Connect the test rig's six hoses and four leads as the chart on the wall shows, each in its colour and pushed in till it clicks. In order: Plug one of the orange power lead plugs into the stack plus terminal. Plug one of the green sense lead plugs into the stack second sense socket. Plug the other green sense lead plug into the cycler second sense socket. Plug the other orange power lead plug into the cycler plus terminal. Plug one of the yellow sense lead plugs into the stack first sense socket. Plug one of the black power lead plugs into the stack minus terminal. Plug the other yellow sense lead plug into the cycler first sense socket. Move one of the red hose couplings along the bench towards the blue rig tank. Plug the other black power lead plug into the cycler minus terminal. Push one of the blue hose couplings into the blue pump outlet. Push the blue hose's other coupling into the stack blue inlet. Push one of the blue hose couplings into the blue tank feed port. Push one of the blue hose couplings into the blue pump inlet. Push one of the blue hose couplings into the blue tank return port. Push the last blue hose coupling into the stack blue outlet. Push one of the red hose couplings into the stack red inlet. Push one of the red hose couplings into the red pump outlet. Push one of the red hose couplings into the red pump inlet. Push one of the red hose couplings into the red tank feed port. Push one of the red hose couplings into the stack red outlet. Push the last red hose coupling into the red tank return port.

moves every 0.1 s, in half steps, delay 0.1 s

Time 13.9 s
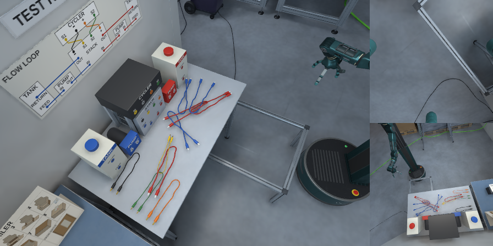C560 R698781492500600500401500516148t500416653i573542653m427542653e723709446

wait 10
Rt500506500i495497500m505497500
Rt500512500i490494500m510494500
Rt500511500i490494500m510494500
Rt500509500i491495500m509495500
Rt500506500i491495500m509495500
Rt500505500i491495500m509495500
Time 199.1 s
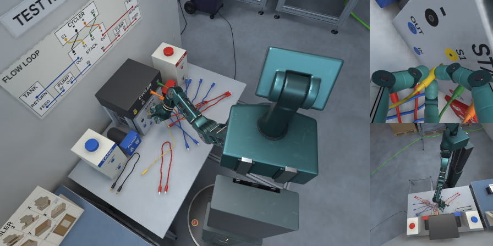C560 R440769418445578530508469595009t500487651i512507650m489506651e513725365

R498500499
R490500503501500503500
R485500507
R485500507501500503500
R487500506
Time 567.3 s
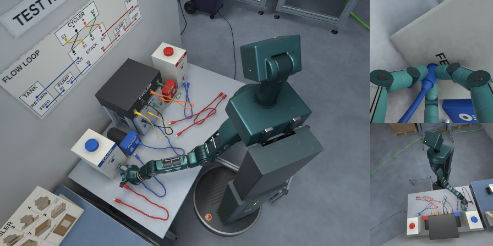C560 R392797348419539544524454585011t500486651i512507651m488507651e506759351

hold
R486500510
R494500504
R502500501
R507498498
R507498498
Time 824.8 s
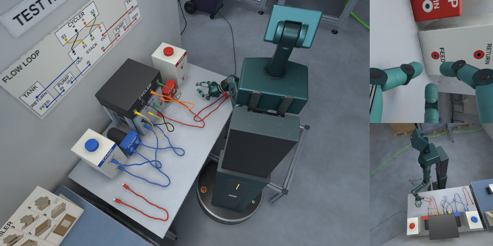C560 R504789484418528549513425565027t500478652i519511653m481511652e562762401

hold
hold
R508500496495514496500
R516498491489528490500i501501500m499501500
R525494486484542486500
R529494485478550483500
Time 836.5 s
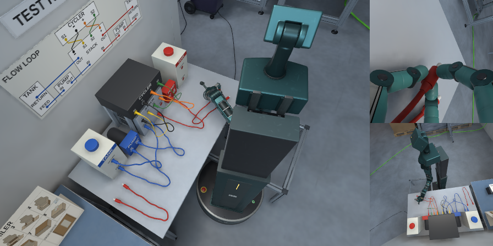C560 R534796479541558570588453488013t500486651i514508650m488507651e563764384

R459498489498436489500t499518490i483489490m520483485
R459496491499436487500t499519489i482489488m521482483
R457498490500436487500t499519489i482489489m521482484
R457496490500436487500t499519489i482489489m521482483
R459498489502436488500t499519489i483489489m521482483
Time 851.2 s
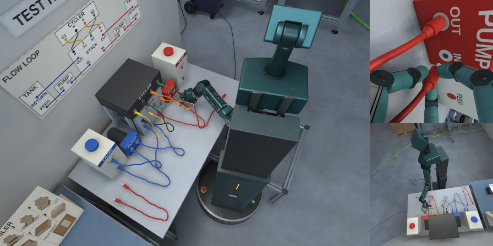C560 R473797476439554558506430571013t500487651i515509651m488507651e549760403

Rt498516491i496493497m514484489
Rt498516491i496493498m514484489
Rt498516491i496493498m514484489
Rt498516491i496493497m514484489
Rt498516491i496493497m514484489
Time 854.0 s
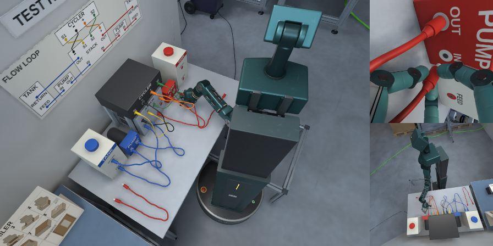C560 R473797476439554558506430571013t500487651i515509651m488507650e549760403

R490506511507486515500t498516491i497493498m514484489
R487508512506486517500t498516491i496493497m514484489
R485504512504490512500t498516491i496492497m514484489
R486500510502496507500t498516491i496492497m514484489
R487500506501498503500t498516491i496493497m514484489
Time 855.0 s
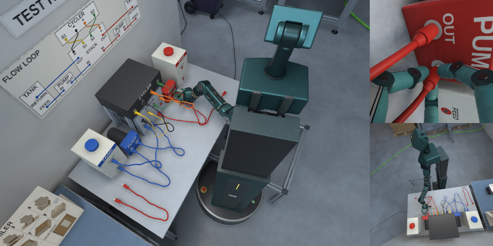C560 R468798479428544554508428569013t500488650i515509650m488507650e548759406

Rt498521487i488488493m520481483
Rt498522486i487488492m521480482
R497500503502498505500t498526482i481484487m527478476
R499502504508494514500t498526481i480484486m527477475
R499502504510492519500t498526481i480484486m527477475
R499502504510492519500t498525483i481484486m527477475
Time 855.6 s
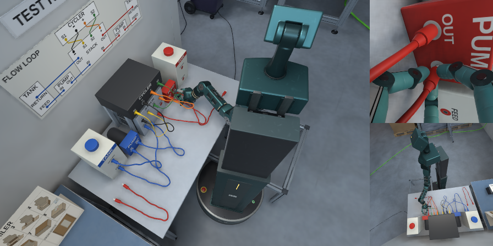C560 R468798479425539554509426567011t500488650i515508650m489506650e549759406

R493500506506494513500t498523485i481484487m527477475
R486498508t498523485i481484487m527477475
R481496510t498523485i481484487m527477475
R479496511t498523485i481484487m527477476
R478496513t498523485i481484487m526478477
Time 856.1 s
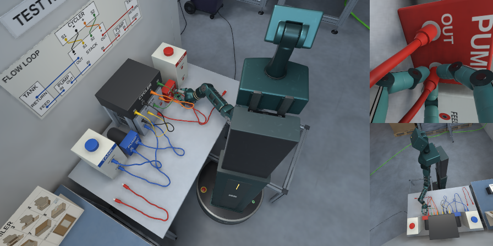C560 R467798480420530552513425565011t500488650i514508650m489506649e549759406

R473496516t498523485i481484487m525478478
R473496516t500522486i472484478
R478496509
hold
R479494509
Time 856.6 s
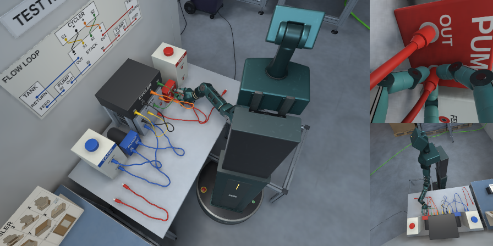C560 R465798481420530552514425565011t500488650i514508650m489507649e548758408

R481492512
R482492513
R482494515
R482496515
R482498515
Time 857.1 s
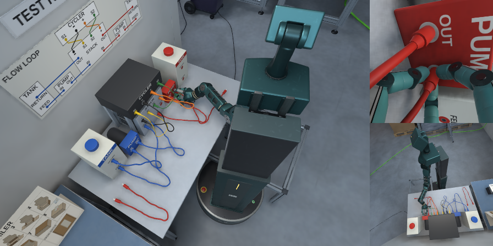C560 R465798481420531552513425565011t500488650i514508650m489507649e548758408

R481500512
hold
R479500509
hold
R479498509
hold
R481496512
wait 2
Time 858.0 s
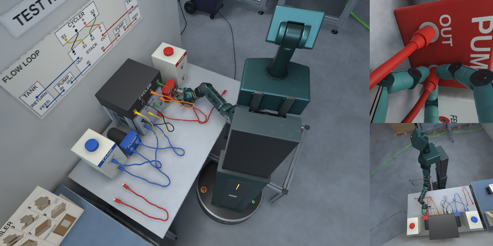C560 R465798481420531552513425565011t500488650i514508650m489507649e548758408

R489498507
R495498502
R503498499
R506500496
R507500494
Rt500520488i475485482m527485481
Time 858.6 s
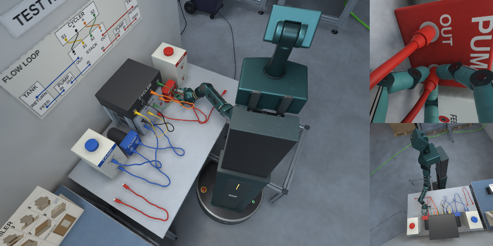C560 R465798481420530552514425564011t500488650i514508650m489507650e549759407

R506500496t500522487i474485480m528484479
R508500496t500523486i472484479m529483477
Rt500526483i470482475m532482473
R503500497t500527481i468481472m534480470
R501500498t500522487i474485481m527484479
Rt500508496i490494495m510494494
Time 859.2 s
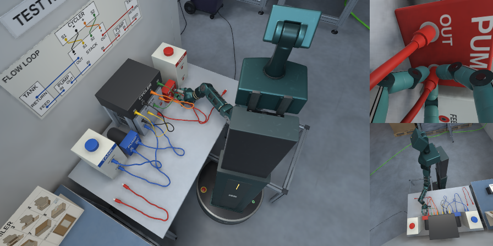C560 R466798481420530552514425564010t500488650i514508650m489506650e549759407

Rt500499500i501500500m499500500
R500500500t500499500i501501500
Rt500498500i501501500m499501500
Rt500498500i501501500m499501500
Ri502501500
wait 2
Rt500496501m497502501
R503498497i501500501
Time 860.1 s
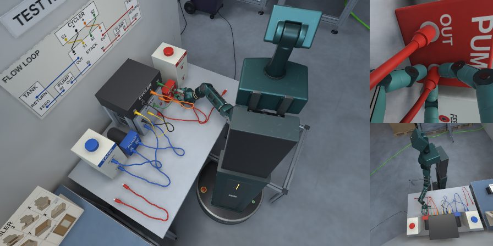C560 R466798481420530552514425564018t500484651i517510651m486508651e549759407

R516492487
R530484477t500498500
R545480472m498501501
R553480473t500498501i501500501
R560486477t500498501m498501501
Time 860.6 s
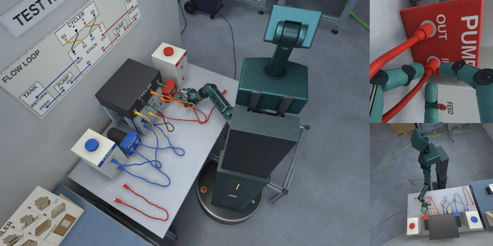C560 R473795476420530552513425564025t500480652i518510652m482510652e553761401

R561488484t500498501
R563490491t500498500
R563490498
R558492515
R552492532t500501500
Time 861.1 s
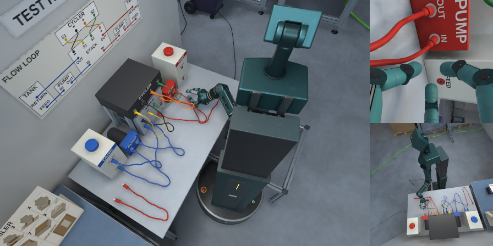C560 R489792473420530552513425564028t500477652i519511652m481511652e560763393

R548492543
R544492548
R542492548
R544492548
R544492548
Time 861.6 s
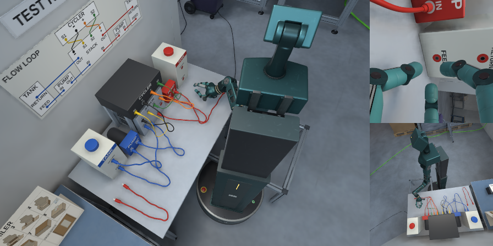C560 R501790485420530552514425564027t500478652i519511652m481511652e561762400

R542492548
R536494541
R529496532
R517496517
hold
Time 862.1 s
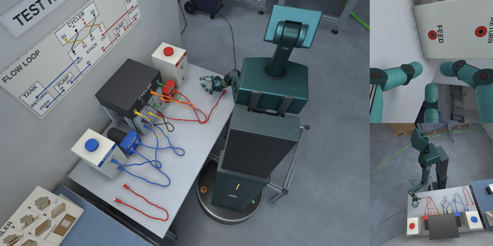C560 R511788495420530552514425564027t500478652i519511652m481511652e563759410

hold
hold
R506500496495514496500t500499500i501500500m499501500
R512498490488530491500
R519496484480544484500
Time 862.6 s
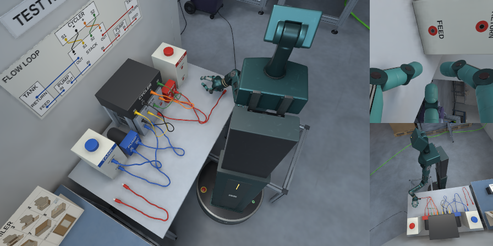C560 R512788495424533556516426565028t500477652i519511652m481511652e563759410

R521496482477552483500
R524496481471556485500
R525496484471558487500
R526498486469560491500
R528498487469560493500
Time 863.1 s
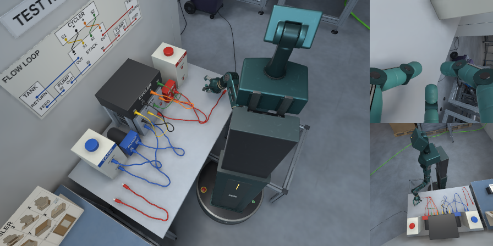C560 R519787491463557574540438568029t500477653i520511652m480511652e561762399

R528498487467558496500
R530496488467558498500
R532498488465558502500
R532498488466558506500
R534498489469558510500
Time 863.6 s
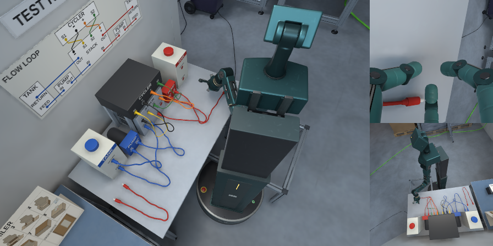C560 R528788488501578562572456554029t500477653i520511652m480511652e558761403

R535500487469558510500
R535500485469558514500
R537500486472560517500
R537500486474558518500
R537500486475554521500
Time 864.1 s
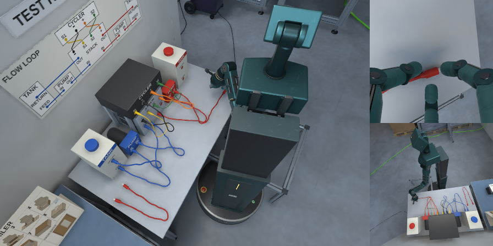C560 R538788483516593533596477517029t500477653i520511652m480511652e558759409

R530500488482544519500
R522500491489532513500
R513500494493518506500
hold
hold
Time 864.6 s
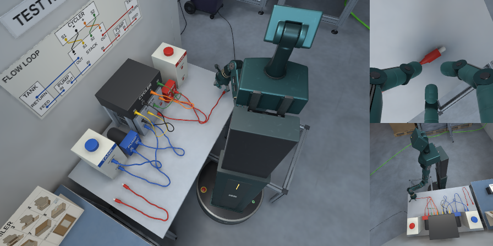C560 R544788480512598517599490490029t500477653i520511652m480511652e561759410

hold
R505522508
R510544514
R512556515500498500500
R510558512
R506552507
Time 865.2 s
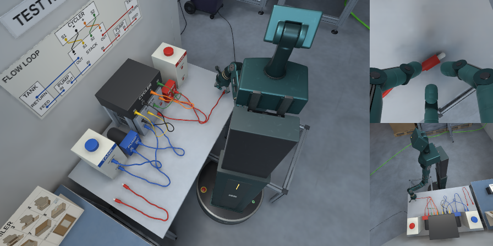C560 R545795483512598517599490490029t500477653i520511652m480511652e562759410

R503540503
R500522500
R501510498t500503500m502499500
R500506496503500499500t500505500i500500501m504497500
R500506496t500505500
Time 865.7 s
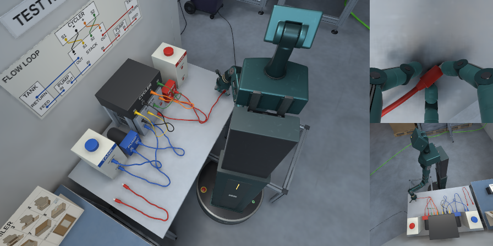C560 R546803484512598518599490491030t500478652i521512652m480511652e562760408

R498508495501500496500t500505500m504498500
R497508497501500496500t500504500i499500500m504498500
R499508497501500498500t500502499i494497498m503498499
Rt500504497i490494495m507496496
Ri490494495
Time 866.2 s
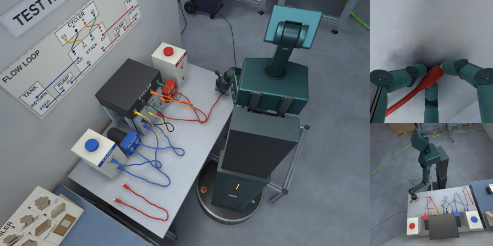C560 R546803484514597521599488490022t500484652i522512653m485509652e562760406

R501506496500500500500
R498504495507500494500i492495497
R496504492518500487500
R496504492527500480500
R495504492535500475500
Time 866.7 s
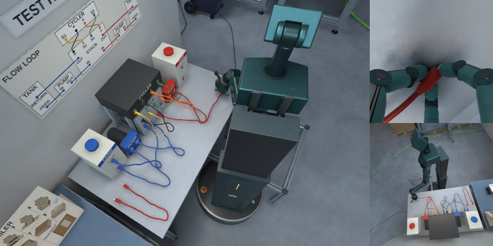C560 R546804484518595527598484489018t500485650i518511651m487508651e562761403

R496504492538500472500
R496504492538500472500
R496506492538500473500
R498506493538500473500
R498504495529500479500
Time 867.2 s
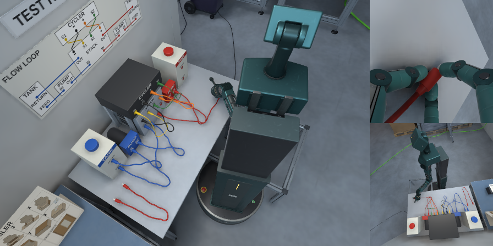C560 R545804483538574555592467481017t500485650i518510651m487508651e563764386

R497504497521500484500
R499502497512500492500
hold
Rt500502500i495497498m504497498
Rt500501500i496498498m502498499
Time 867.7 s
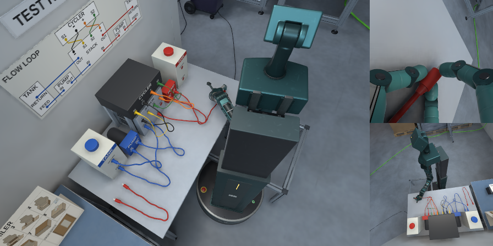C560 R545803482546558567588459475018t500485650i518510652m487508651e565764381

Rm502498499
Rt500502499i494497497m504497498
R499498502t500507497i488493494m510493494
R500494500t500511495i483490491m515490491
Rm515491491
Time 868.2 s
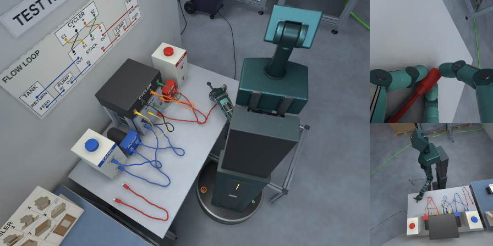C560 R545803482546559567588459475016t500485651i517510651m487507650e565764381

Rt500511495m514491492
Rm514491492
Rm514491492
Rm514491492
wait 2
Rt500517490i476487485m521486485
Rt500514492i480489488m518489488
Rt500505498i493496497m506496497
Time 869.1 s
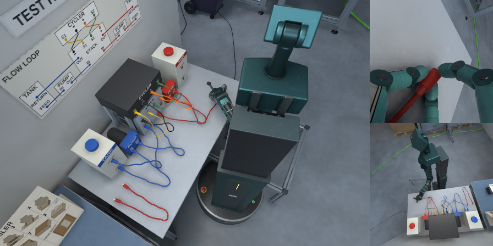C560 R545803482546559567588459475015t500486650i517510651m488507650e565764381

Rt500499500i501500500m499500500
Rt500498500i501501500m499501500
Rt500498500i502501500m498501500
Rt500498500i502501500m498501500
Rt500493500i505503500m494504500
Rt500489501i508504501m490506501
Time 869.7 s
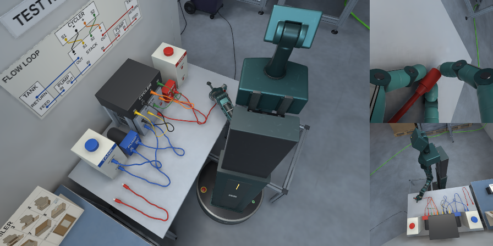C560 R545803482546559567588460475021t500483651i519511651m485508651e565764381

Rt500490501i506503501
Rt500492501
Rt500493501m496503501
R498502499t500494502m496502501
R498500499t500494502m496503501
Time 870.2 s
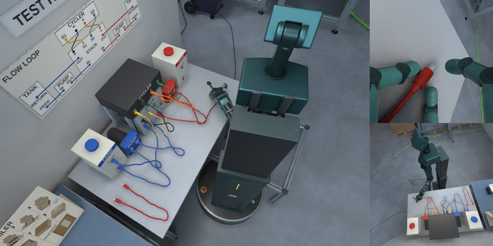C560 R545802482546558567588460475040t500473651i526515652m476514651e565764381

R500488500t500494502m496502501
R500472500t500494502m497502501
R500464500t500498501m500500501
R500468500t500502500m501499500
R500482500t500503499
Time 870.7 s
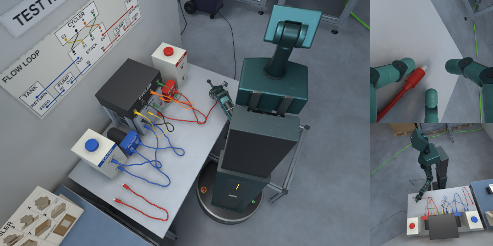C560 R545797482546559567588460475047t500467653i526515652m473516653e565764381

Rt500503499
hold
hold
R500494500492500505500
R499488497482502515500
R497482497471502521500
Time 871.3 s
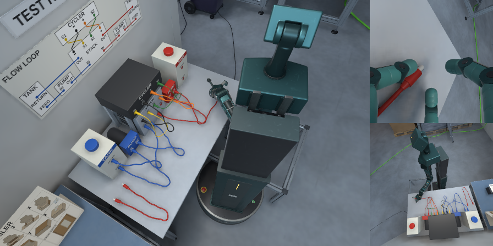C560 R545795482545561565588460476044t500470652i526515652m474515653e564764382

R495482496462502527500t500503500i498499500m503498500
R495478496457502531500t500505500i496498500m505497500
R495478496454504532500t500505500
R497478497457504531500t500505500i496498500m504497500
R497482497462504528500t500503499i496498499m504498499
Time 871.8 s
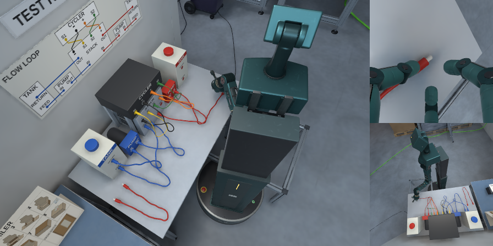C560 R543791480528587540596476485036t500474652i523513652m477513653e560763396

R498486495471502521500t500511496i487492494m514492494
R499490497480502514500t500502499i498499499m503498499
R501496498488500508500t500506498i492496497m508495497
R500498500t500495502i505503503m494504503
hold
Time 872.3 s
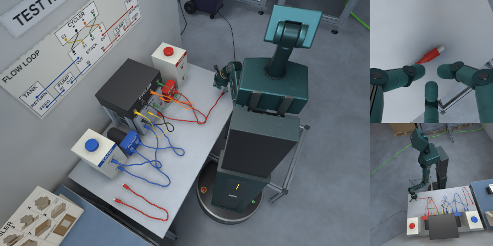C560 R542788478513598517599490487018t500482650i515509650m486508650e561760408

R500500500t500495502
hold
hold
R503516503
R505532508
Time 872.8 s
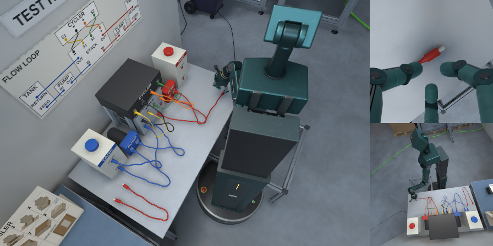C560 R542788478512598517599490487028t500478652i519511652m481511652e561760408

R508544512
R508548512
R505546508
R502540505
R502534501
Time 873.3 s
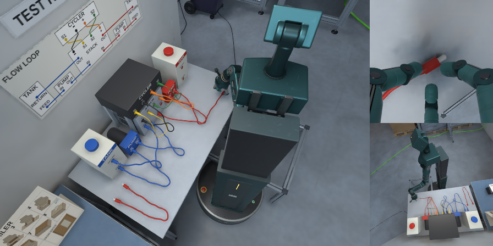C560 R544798481512598517599490487028t500478652i519511652m481511652e562760407

R501530498498500499500
R500518500
R499512497498500499500t500502500i502501501m502499500
R499512497501500498500t500504500i502501501m504498500
R498512495501500498500t500504500i502501501
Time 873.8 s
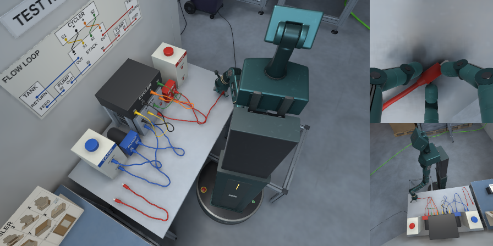C560 R544803482513598517599489487029t500478652i520512651m481511652e562760406

R496510494501500498500t500504500i502501501m504498500
R496508494501500498500t500504500i501501501m504498500
R498508495t500501500i499499500m502499499
Rt500503498i493496497m505497497
Rt500504498i490494496m507496496
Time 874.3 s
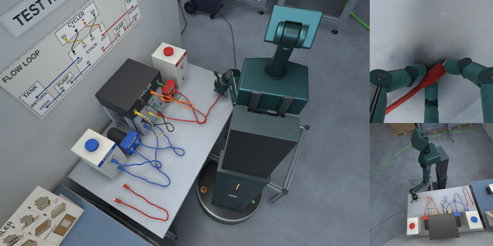C560 R544803481515597520598488487025t500483652i525514652m485508652e561761404

R500508496500500500500t500504498
R500506496507500494500i492495497m506497497
R498506493516500487500m506497497
R496504492525500477500
R497504490534500472500
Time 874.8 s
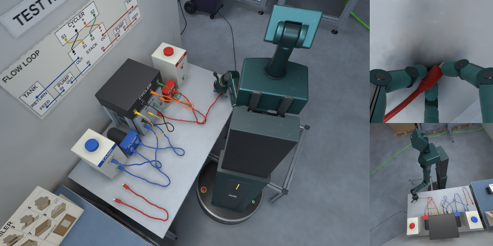C560 R543804481519595526598484486019t500485651i520512651m487508651e561762401

R497506490537500469500
R496506492537500469500
R498506493536500471500
R498506495536498473500
R498506495530498477500
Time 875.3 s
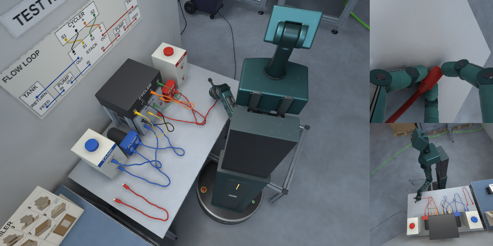C560 R543803480541574554591466477019t500485650i520512651m487508651e563764386

R497504497521498484500
R498504499512500492500
R500502500i497499500m505497498
Ri500500501
Rt500502499i499500500
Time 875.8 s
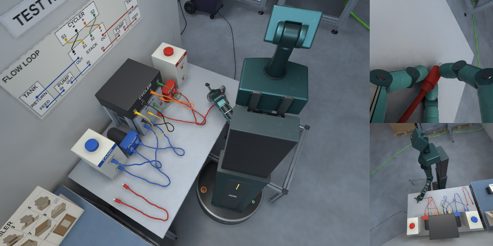C560 R543804480549558565587459472016t500486650i518510650m488507651e565764381

Rt500501500i501501500m502498499
R500498500t500503499i498499499m505497497
R500488500t500508497i492495497m511493494
R497476503498494499500t500511495i488493494m514491491
R490468509499480497500m514491491
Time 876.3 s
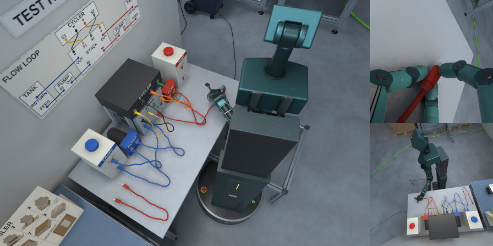C560 R543803479549559565587459472015t500486651i517510650m489507650e565764381

R486470516498464495500t500511494i488493494m515490491
R480482520496450492500i489493495m514490492
R476492525497440490500t500512494i488493494m515489491
R472496528500436489500t500514492i485491492m518488488
R472496530500436489500t500516491i483490490m520486486
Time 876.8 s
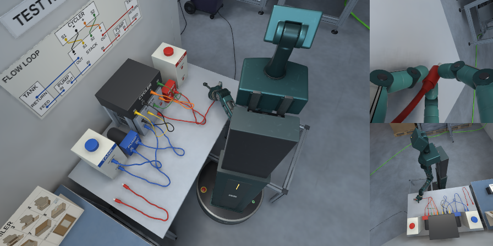C560 R538797484527558577589454504013t500487650i516509650m489506650e565764381

R472496530502434490500t500517490i482489489m521486485
R472496530502434490500m520486485
R472496528503436491500i482489489m520486485
R472498528503436491500m520485485
R474498531505434491500i482489489m520485485
